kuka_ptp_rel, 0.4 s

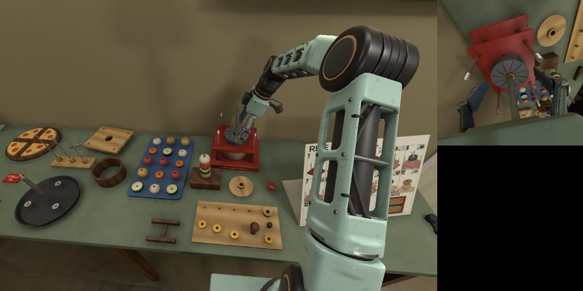R joints 13 45 22 79 6 57 91, 617 99 161, 1 35 -94, -100 3 1, 116. Torso joints 448. Base. Head 4 46. Camera 0 141 706, 69 5 -72, 7 -100 0

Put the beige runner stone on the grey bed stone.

PTP_REL {A1 1.99, A2 -4.17, A3 -0.36, A4 -3.77, A5 0.76, A6 8.23, A7 -0.93}
